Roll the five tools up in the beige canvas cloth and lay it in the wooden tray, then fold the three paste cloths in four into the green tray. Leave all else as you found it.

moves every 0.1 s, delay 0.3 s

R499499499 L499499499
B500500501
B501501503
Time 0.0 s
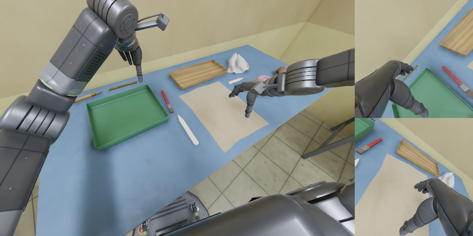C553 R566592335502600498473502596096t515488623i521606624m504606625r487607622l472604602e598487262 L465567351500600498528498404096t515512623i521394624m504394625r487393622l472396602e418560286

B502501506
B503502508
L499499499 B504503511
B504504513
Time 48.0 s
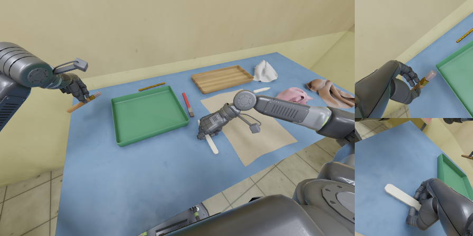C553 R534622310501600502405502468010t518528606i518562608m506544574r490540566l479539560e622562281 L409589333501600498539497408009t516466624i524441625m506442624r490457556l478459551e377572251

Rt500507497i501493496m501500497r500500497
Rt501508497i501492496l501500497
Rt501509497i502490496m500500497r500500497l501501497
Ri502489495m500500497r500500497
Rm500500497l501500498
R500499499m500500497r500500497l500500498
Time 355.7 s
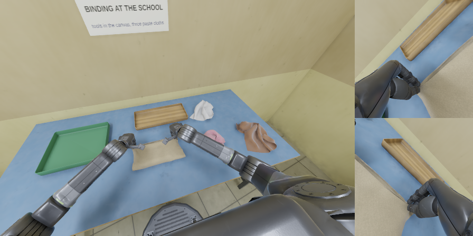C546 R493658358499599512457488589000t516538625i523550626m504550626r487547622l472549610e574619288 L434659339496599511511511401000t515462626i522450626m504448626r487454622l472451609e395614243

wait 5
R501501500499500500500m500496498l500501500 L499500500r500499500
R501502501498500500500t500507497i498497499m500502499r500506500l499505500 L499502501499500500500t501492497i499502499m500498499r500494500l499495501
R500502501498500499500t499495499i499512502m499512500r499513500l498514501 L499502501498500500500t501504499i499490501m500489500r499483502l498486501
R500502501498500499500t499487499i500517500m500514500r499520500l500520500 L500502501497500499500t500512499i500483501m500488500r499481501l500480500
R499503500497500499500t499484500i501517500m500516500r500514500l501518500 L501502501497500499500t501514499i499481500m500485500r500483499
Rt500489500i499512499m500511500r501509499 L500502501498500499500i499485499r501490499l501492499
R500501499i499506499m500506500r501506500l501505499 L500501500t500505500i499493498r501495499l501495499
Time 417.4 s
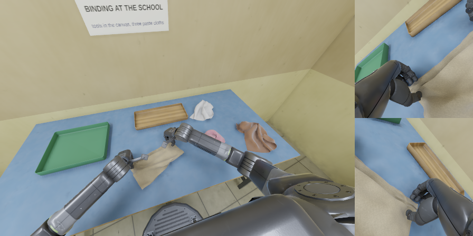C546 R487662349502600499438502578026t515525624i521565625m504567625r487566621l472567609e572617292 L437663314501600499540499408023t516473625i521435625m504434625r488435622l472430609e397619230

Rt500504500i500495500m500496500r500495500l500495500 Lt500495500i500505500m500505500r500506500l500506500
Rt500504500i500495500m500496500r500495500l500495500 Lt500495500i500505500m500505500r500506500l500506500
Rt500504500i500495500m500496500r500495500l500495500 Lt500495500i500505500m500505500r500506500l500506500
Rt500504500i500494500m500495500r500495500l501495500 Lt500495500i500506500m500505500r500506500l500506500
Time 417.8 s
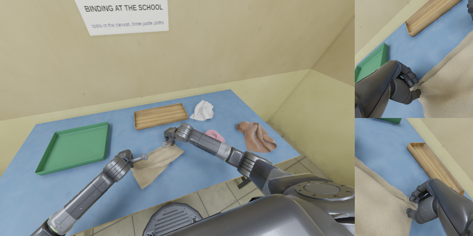C546 R487662349502600499438502578017t515529624i521560625m504563625r487561621l472562609e572617292 L437663314501600499540499408013t515468625i521440626m504440625r487441622l472436610e397619230

Rt500505500i500494500m500495500r500495500l501495500 Lt500495500i500506500m500505500r500506500l500506500
Rt500505500i500494499m500495500r500495500l500495500 Lt500494500i500506500m500506500r500506500l500506500
Rt500505500i500494498m500495500r500495500l500495500 Lt500493499i500507498m500506499l501506500
Rt500505500m500495500r500495500l500496500 Lt500492499m500506499
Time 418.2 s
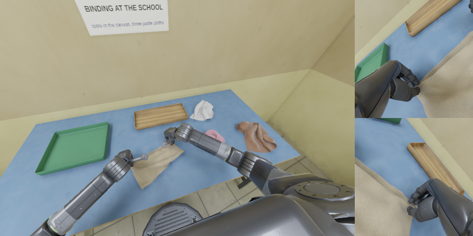C546 R487662349502600499438502578005t515534624i521553626m504557625r487554622l473555609e572617292 L437663314501600499540499408001t515462625i521447626m504446626r487449622l472445610e397619230

Rt500506500m500495500 Lt500492498m501502499
Rt500507499m500495500 Lt501486496i499507498m501504498
Rt500506499i500499500m500499500 Lt501482495i498509497m501505498
Rt501510497i499495499m500499499
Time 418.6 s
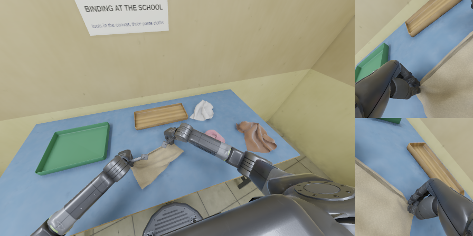C546 R487662349502600499438502578000t515537625i521551626m504551625r487548622l472550609e572617292 L437663314501600499540499408000t515464626i522450625m503450626r487453622l473450610e397619230

Rt501514495i499492497m500498498 Lt501482495
Rt501514495m500497498
hold
Lt502483494
hold
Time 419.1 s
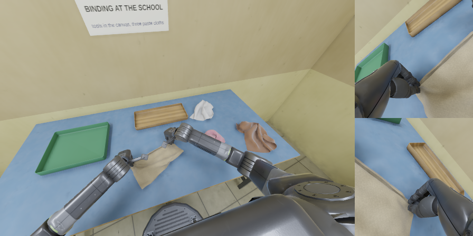C546 R487662349502600499438502578000t515539625i522552626m504550625r487547622l472549609e572617292 L437663314501600499540499408000t514463626i521449626m504450627r487453622l473451610e396619230

hold
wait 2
R501496499 L501496499
R502493498 L501492498
R502488497 L502487498
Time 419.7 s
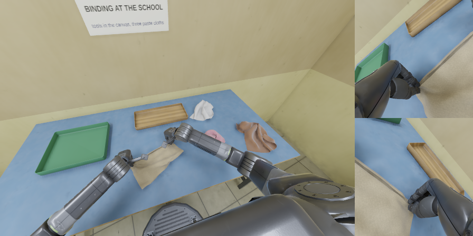C546 R487662349502600499438502578000t515539625i522552626m504550625r487547622l472549609e572617292 L437663314501600499540499408000t514463626i521450625m504450626r487453622l473451610e397619230

R502485497 L503484497
R504484496 L503482496499500500500e497496506
R505484496500499499500 L504482496
R505485495 L504484496
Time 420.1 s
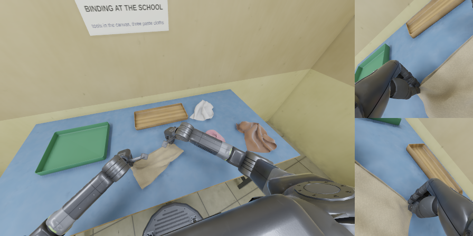C546 R487659348502600499438502578000t515539625i522552626m504549625r487547622l472549609e573617292 L438659313501600499540498408000t514463626i521450625m504450626r487453622l473451610e396619230

R504485494499500500500 L505485495
R504485492 L504485494499500500500
R505485492498500500500 L505485493498500500500
R505486491498500499500 L506486492
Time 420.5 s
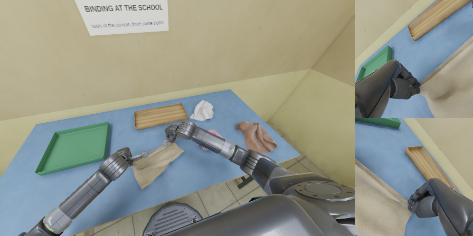C546 R489654347503600499437503578000t515539625i522552626m504550625r487547622l472549609e575616293 L439653312501600498540498408000t514463626i521450625m504450626r487453622l473451610e396618232

R506486492 L507486491498500499500
R506487491499500499500 L506486491
R507487491498500499500 L506486492498500499500
R506488491 L505488492
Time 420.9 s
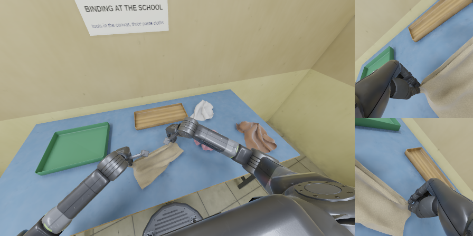C546 R491648343503600497437505578000t515539625i522552626m504550625r487547622l472549609e577614294 L442647308501600496540496408000t514463626i521450625m504450626r487453622l473451610e396618234

R504490493 L504490493
R503493495499500500500 L503493494499500500500
R502495497 L502494496
R502497499
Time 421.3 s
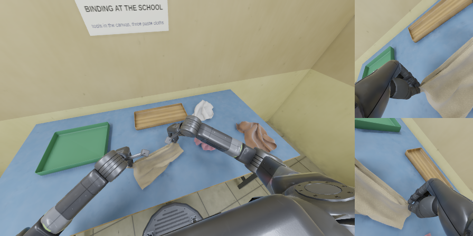C546 R493643340504600495438506578000t515539625i522552626m504550625r487547622l472549609e579613294 L444642305502600494540494409000t514463626i521450625m504450626r487453622l473451610e397618235

hold
hold
hold
hold
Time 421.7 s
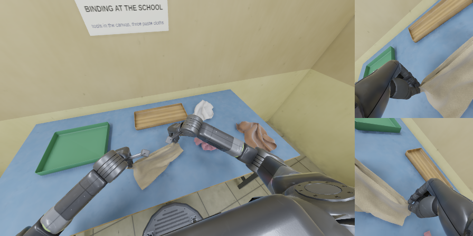C546 R494642339504600494437507578000t515539625i522552626m504550625r487547622l472549609e580613294 L444641304502600493540493409000t514463626i521450625m504450626r487453622l473451610e397618235

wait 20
R502498496499500500500 L503499496499501500500
R505497492498500499500 L506499492497501499500
R508497488497500499500 L509498488496502498500
R509496485497500499500 L510497485495503498500
R510496483497500499500 L510497484494503498500
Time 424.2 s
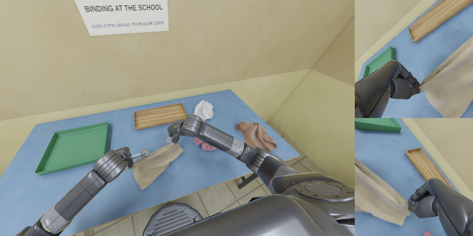C546 R494642338504600494437508578000t515539625i522552626m504550625r487547622l472549609e581613294 L445641304502600492539492408000t514463626i521450625m504450626r487453622l473451610e397618235

R510496482497500499500 L510498484494503498500e502500503
R510498483496500499500 L510499484494502498500
R510500484496500499500 L509501484494502498500
R509503484497500499500 L510503484494502498500
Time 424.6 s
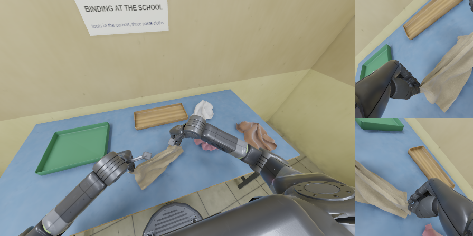C546 R498641333506599490438511577000t515539625i522552626m504549625r487547622l472549609e584612292 L448640298504599485536484408000t514463626i521450625m504450626r487453622l473451610e399619236

R509505484497500499500 L509504484495503498500
R509506484497500499500 L509506484495503498500
R509507484497500499500 L508508484495502498500
R509508484 L509509485495501498500
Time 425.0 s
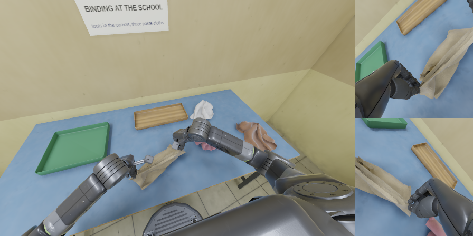C546 R502641326507599485438515577000t515539625i522552626m504549625r487547622l472549609e588612289 L452641291506597477533477408000t514463626i521450625m504450626r487453622l473451610e400620235

R508509485498500499500 L509509485496501498500
R509510485498500499500 L509509486496502498500
R509511486498500500500 L508509486496502499500
R508511486498499500500 L507511487497501499500
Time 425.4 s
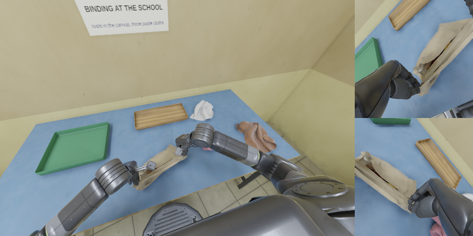C546 R505644320507598482438518576000t515539625i522552626m504549625r487547622l472549609e592612285 L456644285508595471530470409000t514463626i521450625m504450626r487453622l473451610e401622232

R507511487 L507512487498501499500
R507512486 L506513488
R507513486e512496489 L506514489499500499500
R507512488 L505514490499500500500
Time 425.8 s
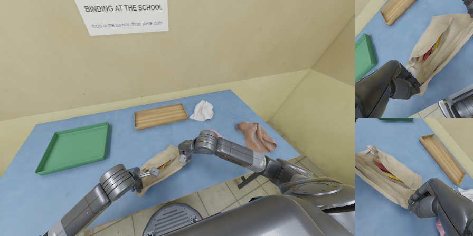C546 R509649314508598480438521575000t515539625i522552626m504549625r487547622l472549609e596612281 L459648279509594467527465410000t514463626i521450625m504450626r487453622l473451610e402623228

R506510490 L504512491
R504507493 L503509494
R502505495 L502506496
hold
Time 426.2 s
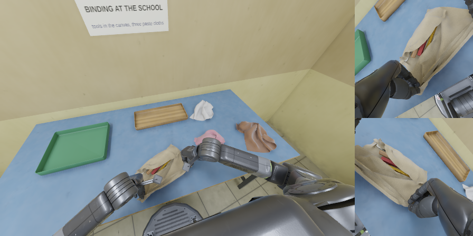C546 R512654309508598480438521575000t515540625i522552626m504550625r487547622l472549609e600611277 L462654275509593465527464411000t514463626i521450625m504450626r487453622l473451610e403624224

R500501500
hold
hold
hold
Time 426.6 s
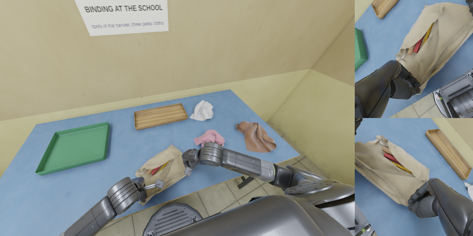C546 R512656307508598480438521575000t515540625i522552626m504550625r487547622l472549609e601610275 L462656273509593465527464411000t514463626i521450625m504450626r487453622l473451610e403625223

hold
hold
hold
hold
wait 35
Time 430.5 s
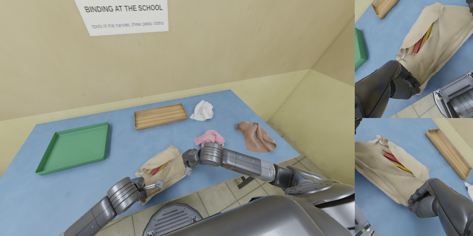C546 R513656307508598480438521575000t515540625i522552626m504550625r487547622l472549609e601610275 L462656273509593465527464411000t514463626i521450625m504450626r487453622l473451610e403625223

hold
hold
hold
hold
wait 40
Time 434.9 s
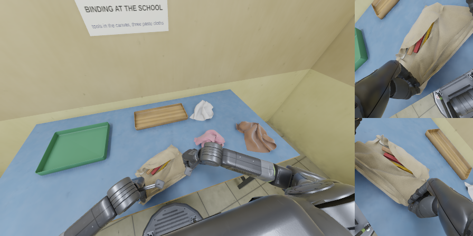C546 R513656307508598480438521575000t515540625i522552626m504550625r487547622l472549609e601610275 L462656273509593465527464411000t514463626i521450625m504450626r487453622l473451610e403625223

hold
hold
hold
hold
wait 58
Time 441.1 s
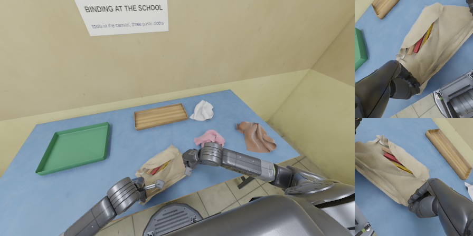C546 R513656307508598480438521575000t515540625i522552626m504550625r487547622l472549609e601610275 L462656273509593465527464411000t514463626i521450625m504450626r487453622l473451610e403625223

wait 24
R500501500 L500501499
R500503499 L500503498501500500500
R501506498 L501505497
R501507497501500500500 L501505496502500500500
R501507497 L501505496502500500500
R500505498 L501504496
R500504498 L501503498501500501500
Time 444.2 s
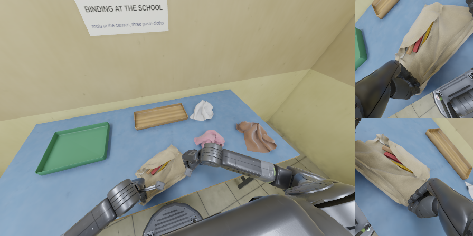C546 R513658307508598480438521575000t515540625i522552626m504550625r487547622l472549609e602611274 L463657272509594466527465410000t514463626i521450625m504450626r487453622l473451610e403625221

R500502499501500500500 L500503499
hold
hold
hold
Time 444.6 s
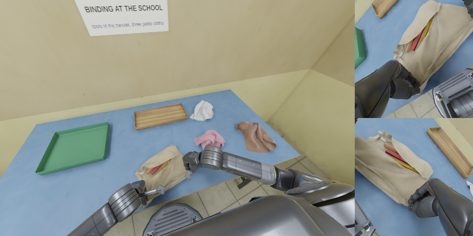C546 R513660306508598480438520575000t515540625i522552626m504550625r487547622l472549609e602611273 L463659271508594468527467409000t514463626i521450625m504450626r487453622l473451610e403625220

Li500508497
Rt501506498i499498499m500503500r500506501l499505501 Lt501490496i500502499m500498498r499494500l498495500
Rt501493499i500512501m500513500r499516501l498514501 Lt501503498i500493500m500488500r500487501l498488501
Rt500485500i499516500m500520501r499519501l499520500 Lt500512499i500482501m500484500r499479500l499481500
Rt500482500i500517499m501516500r500517499l500516500 Lt501514499i500479500m500482500r500484500l500484500
Rt500488500m501510500r501510499l501508499 Li500484499r501492499l501491499
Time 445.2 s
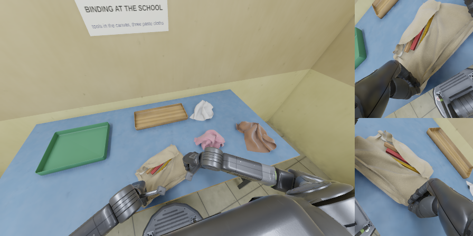C546 R513660306508598481438520576000t515540625i521553626m504551625r487550622l472552610e602611273 L463659271508595468527467409000t515464626i521450625m504449626r487450622l472448610e403625219

Ri500504499l502506499 Li500493499m500494499r501495499l501494499
Ri500501500r501502500
Rl501503500 Lr500497500l501497500
hold
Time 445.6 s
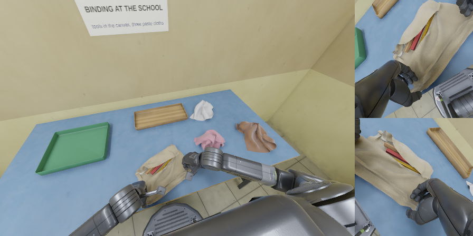C546 R513660306508598481438520576030t515524624i521569625m504569625r487569622l471569610e602611273 L463659271508595468527467409029t515475624i521431626m504431626r487433622l471431610e403625219

hold
hold
R499495501t500494500i500506500m500506500r500507500l500506500 L499494501499500499500t500501500i500498500m500498500r500498500l500498500
R499491503 L499489503
R497486505 L497483506498500499500r500498500e500499513
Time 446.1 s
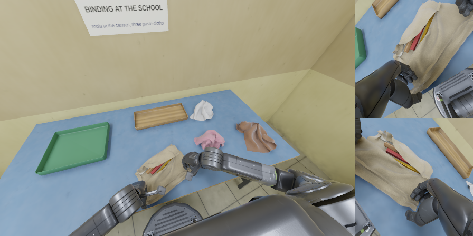C546 R513660306508598481438520576032t515523624i521570625m504570625r488570622l473573609e602611273 L463659271508595468527467409033t515477624i521429625m504429625r488429622l473427609e402625219

R496484508500501500500i500502500l500502500 L496482509e500499517
R493484509501501501500 L494483513500500500500
R492486512 L494487516502500501500
R489490513502500502500 L493490519504500501500
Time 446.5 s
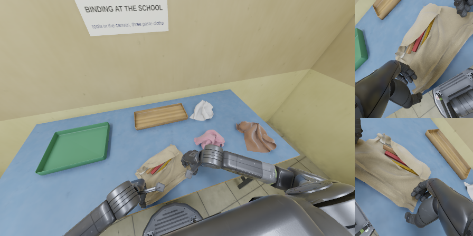C546 R513656307508598481438519576043t515518624i521576625m504576625r488577622l473579609e602610274 L463655272509594467527465410035t515478624i521427625m504427625r488427622l473426609e403625222

R488493516502501502500 L493493521505500501500
R488495517503501502500 L492494522506500502500
R488495518503501502500 L492495523507500502500
R488497518503500502500 L493496523507500502500
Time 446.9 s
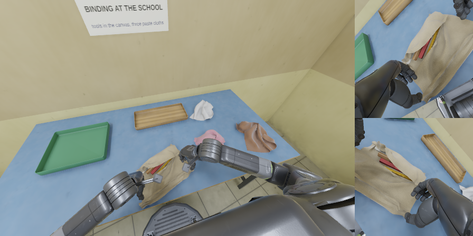C546 R510651311506598483438517577044t515517624i521576625m504576625r488577622l473579609e599611277 L460650279508595470527469409036t515478624i521427625m504427625r488427622l473425609e402624227

R488497518503501502500 L493497522507500502500
R488499518504501502500 L493498522507500502500
R488501518504501502500 L492500521508500502500
R488504518504500502500 L492502521509500502500
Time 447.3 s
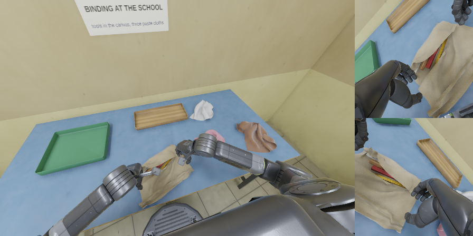C546 R504650319503599487438512578044t515517624i521576625m504576625r488577622l473579609e594613281 L457648289505598479528479406036t515478624i521427625m504427625r488427622l473425609e401622231

R489505517504500502500 L491505521509500503500
R490505515503500502500 L493506519508500502500e495496501
R492504512503500501500 L495505516506500502500
R493503509502500501500 L497503511505500501500
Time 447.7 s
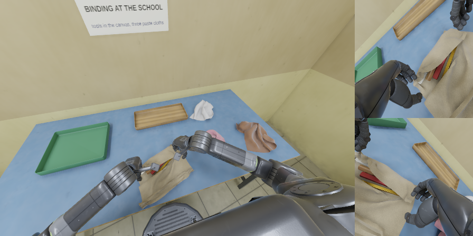C546 R500651327500600493439506579044t515517624i521576625m504576625r488577622l473579609e590615283 L454649298502600490528490405036t515478624i521427625m504427625r488427622l473425609e400621232

R496503505502500501500 L498502507504500501500
R498501502 L498501503
R499500500
hold
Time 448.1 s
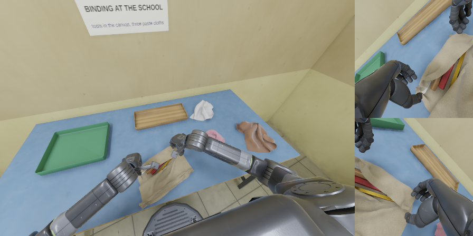C546 R497652331499600495439503579044t515517624i521576625m504576625r488577622l473579609e587616284 L453651303500600497528497404036t515478624i521427625m504427625r488427622l473425609e399620232

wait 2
L500502500
L500505500
L500508500
L499510500
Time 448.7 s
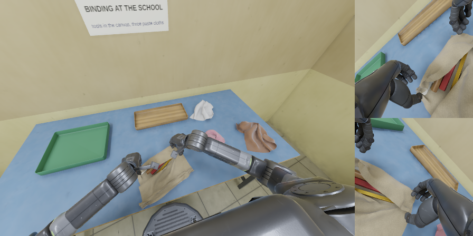C546 R497653331498600496439502579044t515517624i521576625m504576625r488577622l473579609e587616283 L452651304500600498528498404036t515478624i521427625m504427625r488427622l473425609e399620232

L499511500
L499511499
L499509500
L499508500
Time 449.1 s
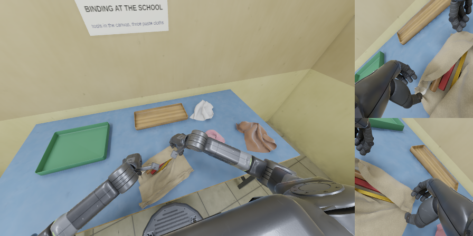C546 R497653331498600496439502579044t515517624i521576625m504576625r488577622l473579609e587616283 L452654304500600498528498404036t515478624i521427625m504427625r488427622l473425609e399621231

L499506500
L500504500
hold
hold
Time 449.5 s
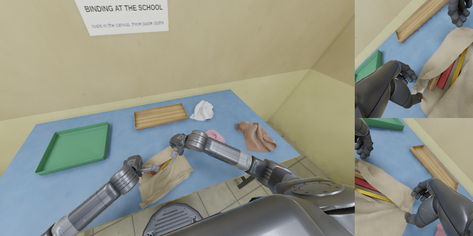C546 R497653331498600496439502579044t515517624i521576625m504576625r488577622l473579609e587616283 L452658304500600498528498404036t515478624i521427625m504427625r488427622l473425609e399621229

hold
Lt500495500i500504500m500505500r500505500l500504500
L499500500
Li500504500r500505500l500505500
Lt500496500i500504500m500505500r500505500l500505500
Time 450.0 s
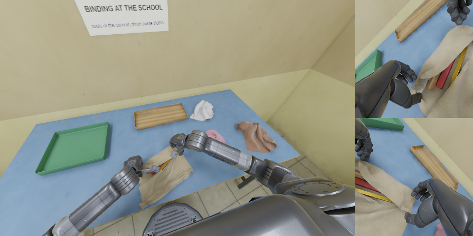C546 R497653331498600496439502579044t515517624i521576625m504576625r488577622l473579609e587616283 L452660304500600498528498404034t515477624i521428625m504428625r488428622l473426609e399621229

Li500504500r500505500l500505500
Lt499497500i500504500m500505500r500505500l500505500
Lt499496500i500504500m500505500r500505500l500506500
Li500504500m500505500r500505500l500506500
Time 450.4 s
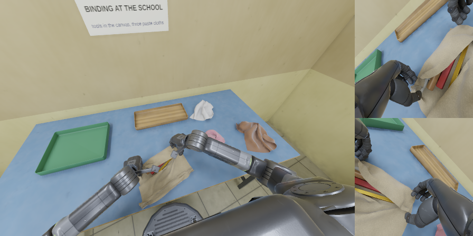C546 R497653331498600496439502579044t515517624i521576625m504576625r488577622l473579609e587616283 L452660304500600498528498404023t516472624i521434625m504435625r488435622l472433609e399621229

Lt500496500i500504500m500505500r500505500l500506500
Lt500496500i500504500m500505500r500505500l500506500
Lt500496500i500504500m500505500r500505500l500506500
Lt500496500i500504500m500505500r500505500l500506500
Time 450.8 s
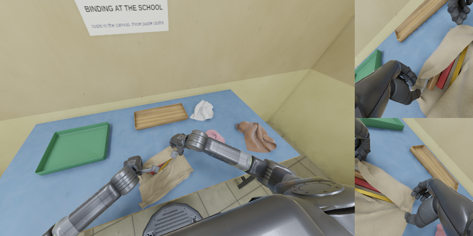C546 R497653331498600496439502579044t515517624i521576625m504576625r488577622l473579609e587616283 L452660304500600498528498404014t515468624i521438625m504440625r488440622l472439609e399621229

Lt500496500i500504500m500505500r500505500l501506500
Lt500496500i500505500m500505500r500505500l501506500
Lt500496500i500505500m500505500r500506500
L500499501t500495500i500505500m500506500
